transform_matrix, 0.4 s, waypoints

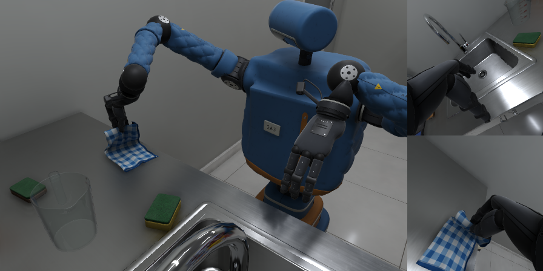R 516 -421 100, 0 -1 -100, -10 -100 1, 0, tips 15 38 124, 24 52 125, 6 54 126, -13 48 121. L 472 175 167, 0 0 -100, -100 0 0, 96, tips 17 13 122, 29 -106 123, 6 -107 125, -18 -107 121. Camera 994 329 563, -67 -55 -51, -63 78 -1
right matrix: 0.995 -0.098 0.000 0.516 -0.098 -0.995 -0.006 -0.421 0.001 0.006 -1.000 0.100; gripper: 0.000; thumb: 0.015 0.038 0.124; index: 0.024 0.052 0.125; middle: 0.006 0.054 0.126; ring: -0.013 0.048 0.121
left matrix: 0.002 -1.000 -0.002 0.472 -1.000 -0.002 0.002 0.175 -0.002 0.002 -1.000 0.167; gripper: 0.096; thumb: 0.017 0.013 0.122; index: 0.029 -0.106 0.123; middle: 0.006 -0.107 0.125; ring: -0.018 -0.107 0.121

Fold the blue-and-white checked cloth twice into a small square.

right matrix: 0.995 -0.098 -0.008 0.519 -0.098 -0.995 -0.035 -0.382 -0.005 0.036 -0.999 0.076; thumb: 0.022 0.076 0.103; index: 0.022 0.027 0.112; middle: 0.006 0.039 0.118; ring: -0.013 0.047 0.121
left matrix: 0.002 -1.000 -0.002 0.472 -1.000 -0.002 0.001 0.175 -0.001 0.002 -1.000 0.167
